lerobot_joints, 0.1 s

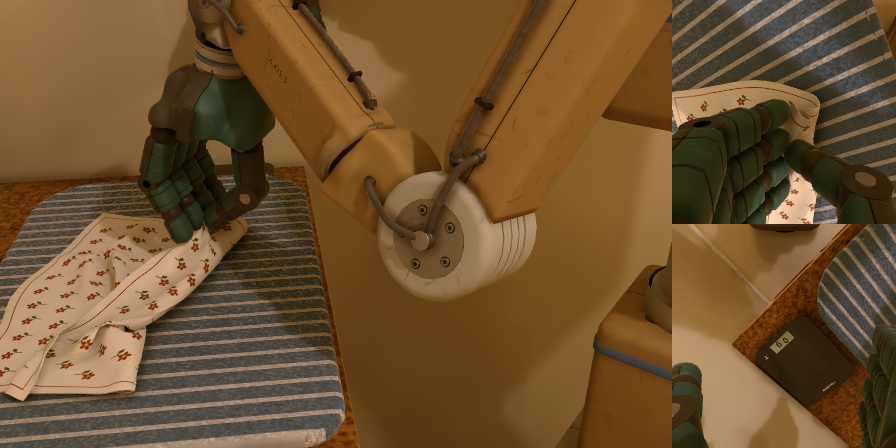R joints 68 -7 48 7 -111 -65, 645 4 267, 0 0 -100, 0 100 0, 156, tips 0 -96 181, 43 93 184, 14 93 184, -14 93 184, -43 93 184. L joints 14 15 112 14 -110 28, 499 291 144, 25 3 -97, -91 -32 -25, 0, tips 0 13 180, 43 -5 184, 14 -6 184, -14 -6 184, -43 -5 184. Torso joints 739. Camera -95 785 515, 56 -69 -46, -78 -62 -1
{"right_j1.pos": 67.6, "right_j2.pos": -7.0, "right_j3.pos": 48.3, "right_j4.pos": 7.3, "right_j5.pos": -110.8, "right_j6.pos": -64.9, "right_grip.pos": 100, "right_thumb_x.pos": 0.0, "right_thumb_y.pos": -95.8, "right_thumb_z.pos": 180.6, "right_index_x.pos": 42.7, "right_index_y.pos": 92.9, "right_index_z.pos": 183.7, "right_middle_x.pos": 14.2, "right_middle_y.pos": 92.9, "right_middle_z.pos": 183.7, "right_ring_x.pos": -14.2, "right_ring_y.pos": 92.9, "right_ring_z.pos": 183.7, "right_little_x.pos": -42.7, "right_little_y.pos": 92.9, "right_little_z.pos": 183.7, "left_j1.pos": 14.2, "left_j2.pos": 14.8, "left_j3.pos": 111.7, "left_j4.pos": 13.5, "left_j5.pos": -110.0, "left_j6.pos": 27.9, "left_grip.pos": 0, "left_thumb_x.pos": 0.0, "left_thumb_y.pos": 13.5, "left_thumb_z.pos": 180.3, "left_index_x.pos": 42.7, "left_index_y.pos": -5.5, "left_index_z.pos": 183.9, "left_middle_x.pos": 14.2, "left_middle_y.pos": -5.6, "left_middle_z.pos": 183.9, "left_ring_x.pos": -14.2, "left_ring_y.pos": -5.5, "left_ring_z.pos": 183.9, "left_little_x.pos": -42.7, "left_little_y.pos": -5.4, "left_little_z.pos": 183.8, "t1.pos": 739.4}

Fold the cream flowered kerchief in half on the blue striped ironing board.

{"right_j1.pos": 67.6, "right_j2.pos": -7.0, "right_j3.pos": 48.2, "right_j4.pos": 7.3, "right_j5.pos": -110.7, "right_j6.pos": -64.9, "right_grip.pos": 100, "right_thumb_x.pos": 0.0, "right_thumb_y.pos": -95.8, "right_thumb_z.pos": 180.6, "right_index_x.pos": 42.7, "right_index_y.pos": 92.8, "right_index_z.pos": 183.7, "right_middle_x.pos": 14.2, "right_middle_y.pos": 92.8, "right_middle_z.pos": 183.7, "right_ring_x.pos": -14.2, "right_ring_y.pos": 92.8, "right_ring_z.pos": 183.7, "right_little_x.pos": -42.7, "right_little_y.pos": 92.8, "right_little_z.pos": 183.7, "left_j1.pos": 14.4, "left_j2.pos": 15.5, "left_j3.pos": 112.8, "left_j4.pos": 14.0, "left_j5.pos": -109.9, "left_j6.pos": 29.4, "left_grip.pos": 0, "left_thumb_x.pos": 0.0, "left_thumb_y.pos": -11.0, "left_thumb_z.pos": 167.6, "left_index_x.pos": 42.7, "left_index_y.pos": 5.8, "left_index_z.pos": 178.4, "left_middle_x.pos": 14.2, "left_middle_y.pos": 5.7, "left_middle_z.pos": 178.4, "left_ring_x.pos": -14.2, "left_ring_y.pos": 5.7, "left_ring_z.pos": 178.4, "left_little_x.pos": -42.7, "left_little_y.pos": 5.8, "left_little_z.pos": 178.4, "t1.pos": 739.4}
